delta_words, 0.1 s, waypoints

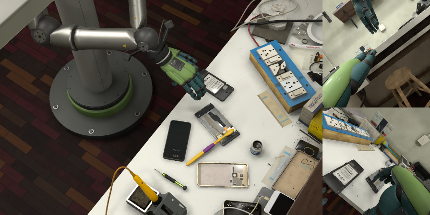R 15 1278 861, 12 99 -9, 88 -14 -46, 85, tips 15 -3 125, 21 96 126, 4 97 126, -13 97 121, -28 97 106. L -14 1440 1004, 51 71 -48, -51 70 50, 29, tips 55 -104 74, 27 -143 97, 4 -153 102, -18 -145 98, -40 -123 85. Camera 2104, -5 85 52, 100 6 0

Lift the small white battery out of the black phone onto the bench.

R right 3 up 2 away 8 tipaway 1 cw 1 tipright 1t500500500i500500500m500500500r500500500l500500499 L right 1 close 1t500500500i500499499m500501501r500500500l500500500
